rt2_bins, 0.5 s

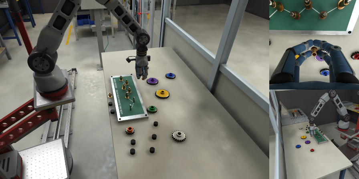R 783 -119 933, 0 0 -100, 18 98 0, 0, tips 19 -8 144, 18 4 143, -18 13 146, -18 -13 146. Base. Camera 358 -970 1548, 33 73 -60, 91 -41 0

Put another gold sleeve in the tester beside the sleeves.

0 68 63 131 128 127 133 255 128 127 128 128 128 128 128 129 128 128 128 128 128 128 128
